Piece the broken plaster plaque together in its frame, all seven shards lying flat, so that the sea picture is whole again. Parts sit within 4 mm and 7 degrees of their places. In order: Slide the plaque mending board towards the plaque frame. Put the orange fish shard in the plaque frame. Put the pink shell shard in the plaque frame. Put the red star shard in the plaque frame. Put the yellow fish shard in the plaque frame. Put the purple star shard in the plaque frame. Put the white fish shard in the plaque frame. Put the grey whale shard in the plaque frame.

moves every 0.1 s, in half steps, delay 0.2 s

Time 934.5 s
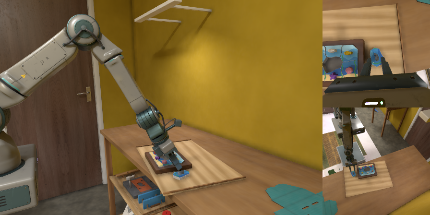C510 R514595451544589516534500406028e438469435

R510520503
R512526504
R510526503
R504522502
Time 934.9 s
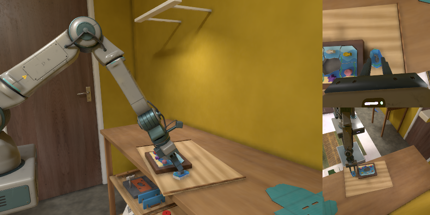C510 R516597452544589516534500406028e439471435

R500520500
R499512497
hold
hold
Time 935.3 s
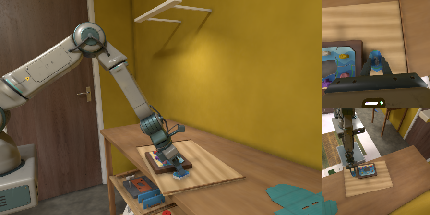C510 R518601452544589516534500406028e441475438

hold
R496502498500500500472
hold
hold
hold
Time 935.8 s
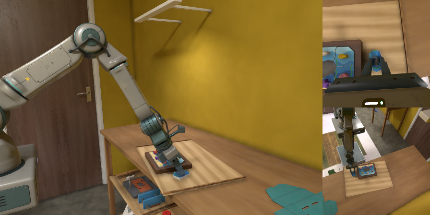C510 R518601452544589516534500406013e441475439

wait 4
R497502501
hold
hold
hold
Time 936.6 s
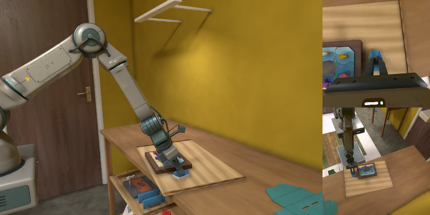C510 R518601452543589516534501406013e442475438

R496488498
R496474500500502500500
R492456507501512498500
R486448515501522498500
R479456528500530500500
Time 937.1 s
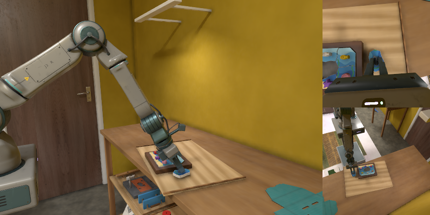C510 R518600452544589516534500406013e442473435

R481472529500538500500
R482490531500540500500
R482498536498540499500
R484502532498542499500
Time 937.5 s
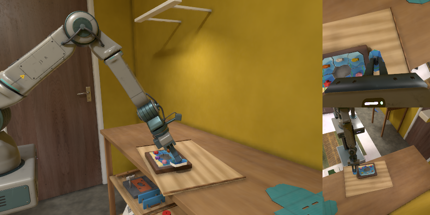C510 R515590456546588507514501401013e437467432

R485502530500542500500
R484502532500540500500
R481504533500540500500
R481504533500542500500
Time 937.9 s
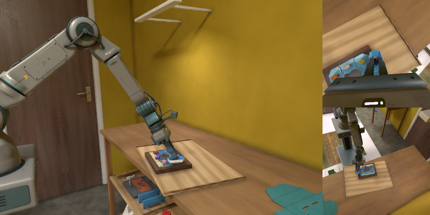C510 R512589464546588493485500401013e435469441

R484502532500542500500
R484500532500540500500
R484500532500540500500
R482500531500540500500
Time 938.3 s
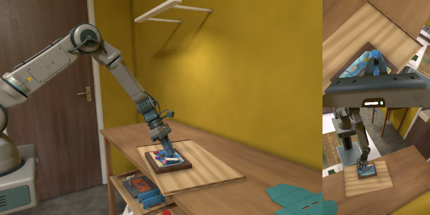C510 R508590470542588480458500409013e434473448

R482502531500540500500
R482502531499540497500
R481504533498542499500
R484500532500542500500
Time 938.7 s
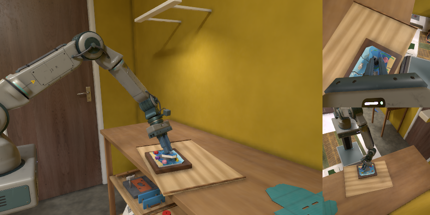C510 R505590477535589469434500425013e434478454

R485500530500540500500
R486508527500536500500
R486520522500530500500
R493522514501518498500
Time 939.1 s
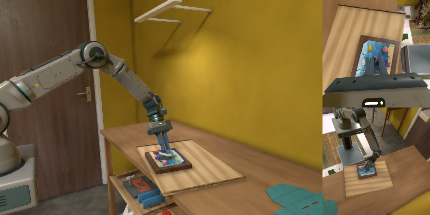C510 R502590484525588460415500447013e435486460

R496518504501508498500
R498510499
hold
hold
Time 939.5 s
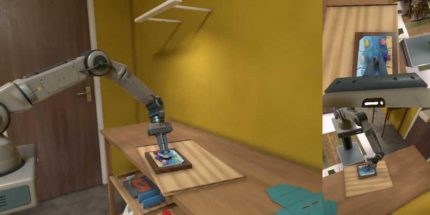C510 R500593488519588457408500460013e436492464

hold
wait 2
R499498497
hold
hold
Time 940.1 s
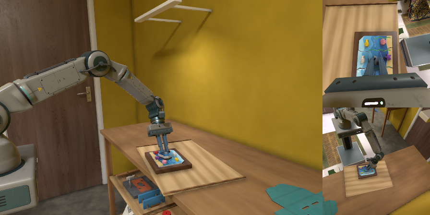C510 R500594488519588457408500460013e436493464

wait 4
R500502500
R500506500
R498510499
R496514498
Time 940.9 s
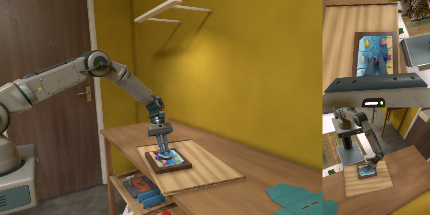C510 R500594488519588457408500460013e436493464

R496514498
R498514499
R498512499
R498510499
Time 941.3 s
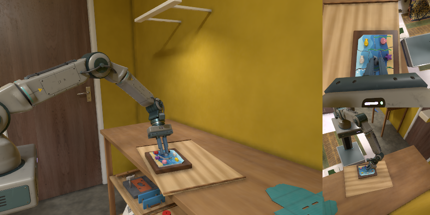C510 R500596488519588457408500460013e436494464

hold
hold
R498502499500500500514
R498502499500500500509
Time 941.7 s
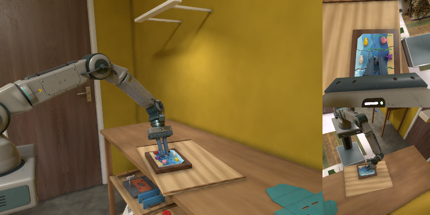C510 R500598488519588457408501460013e437495464

hold
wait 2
R496490498
R493480496502496501500
R488474494504486502500
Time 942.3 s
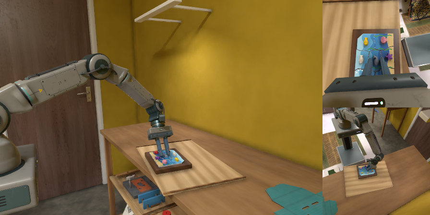C510 R500598488519588457408500460022e437496464

R482478491505474503540
R478486491509466505540
R474494489508462506540
R474498489508462506540
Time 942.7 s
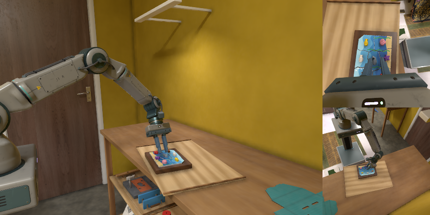C510 R498594487522589461412500452022e435488462

R473500491508460506540
R476500490509460509519
R474500489509460509500
R476500490507460508500
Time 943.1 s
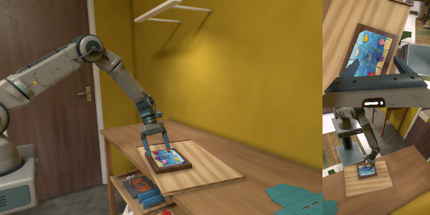C510 R494593485527592473428500430102e432478456

R475500492506460510500
R478502491504460509500
R476504490506462510500
R471502490504460511500
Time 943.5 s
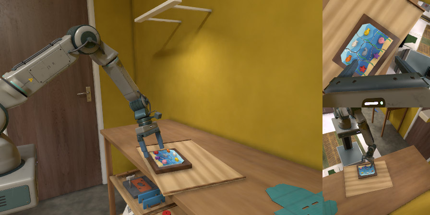C510 R489593483527595485451500413110e432472449

R472500488504460511500
R476502490504460511500
R476504490501462512500
R473502491501460512500
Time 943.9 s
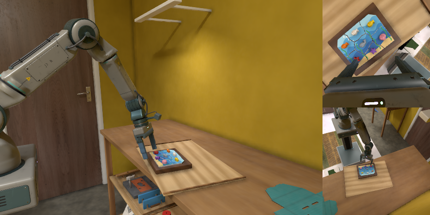C510 R485593481523597495477500403110e434468441

R471502490501460512500
R472508488501460512500
R472516488499462511500
R478528491497466510500
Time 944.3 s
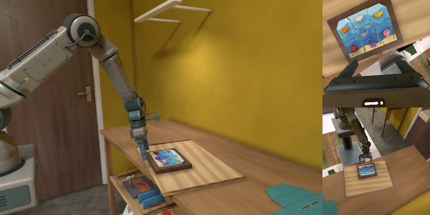C510 R480593480516599501505501400110e437467433

R481538493498474508500
R489538495500484504500
R493528496
R496514498
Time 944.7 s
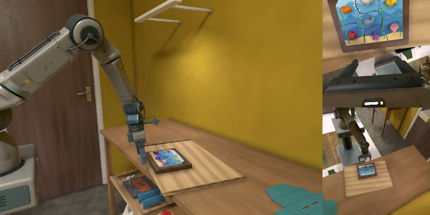C510 R476597478509600503527500404110e442470428

R498506499500500500500
hold
hold
hold
